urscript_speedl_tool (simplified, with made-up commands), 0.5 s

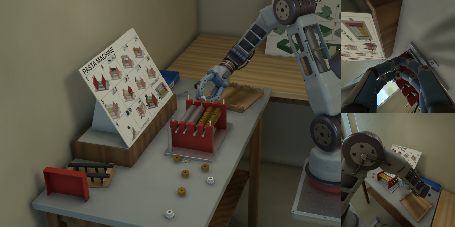R 76 884 1814, -64 43 -63, 58 81 -4, 0, tips 19 -2 146, 18 7 146, -18 15 146, -18 -16 146. Base. Camera 976, -2 46 89, 100 5 0

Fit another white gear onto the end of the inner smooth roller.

speedl(in_tool([0.013, 0.032, 0.031, 0.01, 0.00, 0.03]), a=5)
rq_move(255)
set_thumb([0.000, 0.000, 0.000])
set_index([0.000, 0.000, 0.000])
set_middle([0.000, 0.000, 0.000])
set_ring([0.000, 0.000, 0.000])
set_base([0.000, 0.000, 0.000])
